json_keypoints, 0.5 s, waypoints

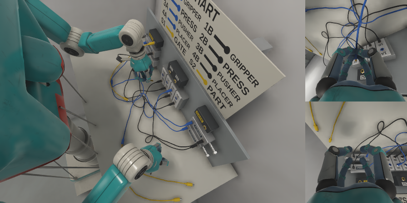R 334 -280 160, 44 1 -90, 63 71 31, 30, tips 0 -22 123, 22 0 123, 0 22 123, -22 0 123. L 418 39 207, 18 -22 -96, -13 96 -24, 8, tips 0 8 121, 9 0 122, 0 -13 124, -13 0 123. Base. Camera 237 -331 764, 26 40 -88, 91 -40 9
{"right": {"points": [281.6, -280.9, 268.2, 318.4, -298.1, 152.5, 350.0, -262.4, 168.1], "thumb": [0.0, -21.5, 122.7], "index": [21.6, 0.0, 122.9], "middle": [0.0, 22.0, 123.4], "ring": [-22.3, 0.0, 122.7]}, "left": {"points": [396.2, 65.1, 321.8, 416.5, 52.5, 203.4, 420.0, 25.7, 210.1], "thumb": [0.0, 7.8, 121.0], "index": [9.0, 0.0, 121.7], "middle": [0.0, -13.4, 123.6], "ring": [-12.9, 0.0, 123.3]}, "base": [0.0, 0.0, 0.000]}

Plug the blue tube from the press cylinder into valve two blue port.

{"right": {"points": [281.4, -280.8, 268.2, 318.1, -298.0, 152.6, 349.8, -262.2, 168.2], "thumb": [0.0, -21.8, 122.5], "index": [21.7, 0.0, 122.9], "middle": [0.0, 22.0, 123.6], "ring": [-22.3, 0.0, 122.6]}, "left": {"points": [441.7, 37.2, 268.0, 455.2, 43.9, 148.5, 468.0, 28.7, 150.8], "thumb": [0.0, -0.5, 115.8], "index": [-6.0, 0.0, 111.7], "middle": [0.0, 6.6, 111.6], "ring": [6.1, 0.0, 111.3]}, "base": [0.1, 0.0, 0.000]}
